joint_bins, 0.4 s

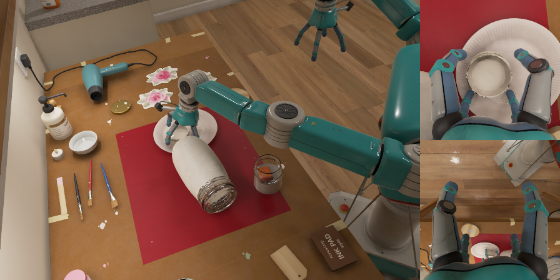R joints 123 56 -67 104 123 -103 -9, 391 -126 967, 0 0 -100, 0 100 0, 126, tips 0 -73 123, 72 0 123, 0 72 123, -72 0 123. L joints 105 23 -78 19 -97 80 0, 741 226 784, 29 14 -95, 91 -33 24, 103, tips 0 59 123, 58 0 124, 0 -57 123, -57 0 123. Torso joints 205. Camera 245 872 1587, 36 -59 -72, -90 -42 -10

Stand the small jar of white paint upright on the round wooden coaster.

128 128 128 128 128 128 128 255 128 128 128 128 128 128 128 128 128 128 128 128 128 128 128 128 128 128 128 193 128 126 128 128 128 128 128 129 127 127 128 128 128
